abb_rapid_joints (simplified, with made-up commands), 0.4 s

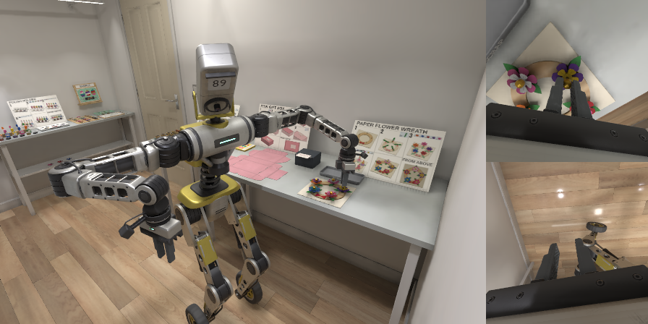R joints 75 92 -72 126 -88 92 -75, 309 -374 153, 0 0 -100, -94 -34 0, 28. L joints 88 92 -102 100 88 -76 54, 338 501 62, 0 0 -100, 72 -69 0, 14. Torso joints 393. Base. Camera 886 -546 672, -71 57 -40, 64 77 -4
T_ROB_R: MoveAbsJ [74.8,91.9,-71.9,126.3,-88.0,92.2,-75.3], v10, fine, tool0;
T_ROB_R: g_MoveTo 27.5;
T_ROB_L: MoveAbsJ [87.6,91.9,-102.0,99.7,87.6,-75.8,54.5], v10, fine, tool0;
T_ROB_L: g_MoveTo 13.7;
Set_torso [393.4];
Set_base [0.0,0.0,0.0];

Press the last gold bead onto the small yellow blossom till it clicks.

T_ROB_L: MoveAbsJ [86.7,91.3,-102.6,99.1,87.5,-74.3,54.5], v20, fine, tool0;
T_ROB_L: g_MoveTo 7.4;
Set_base [-0.1,0.0,0.0];
